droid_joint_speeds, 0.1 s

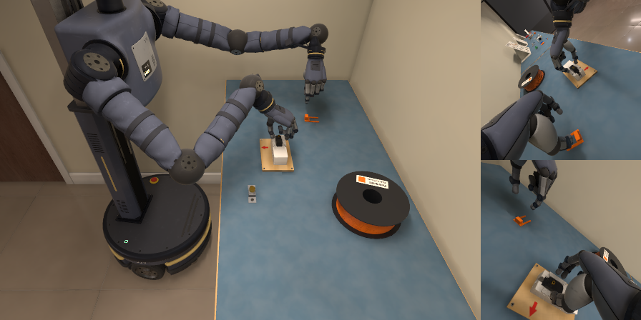R joints 54 23 -59 103 29 -87 53, 568 -45 74, 0 0 -100, 99 14 0, 32, tips 15 23 124, 24 71 126, 7 70 126, -10 41 65, -22 39 58. L joints 67 16 -33 47 74 -95 -70, 659 156 112, 0 0 -100, -4 100 0, 28, tips 15 -17 124, 15 -76 125, 6 -43 74, -10 -40 66, -22 -39 59. Torso joints 631. Base. Camera 533 -863 729, -9 72 -69, 99 13 1

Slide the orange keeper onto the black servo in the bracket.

[0.03, 0.00, 0.03, 0.03, 0.03, -0.06, 0.00, 0.66, 0.000, 0.000, 0.000, 0.000, 0.000, 0.000, 0.000, 0.000, 0.000, 0.000, 0.000, 0.000, 0.000, 0.000, 0.000, 0.00, 0.00, 0.00, 0.00, 0.00, 0.00, 0.00, 0.71, 0.000, 0.000, 0.000, 0.000, 0.000, 0.000, 0.000, 0.000, 0.000, 0.000, 0.000, 0.000, 0.000, 0.000, 0.000, 0.000, 0.000, 0.000, 0.00]
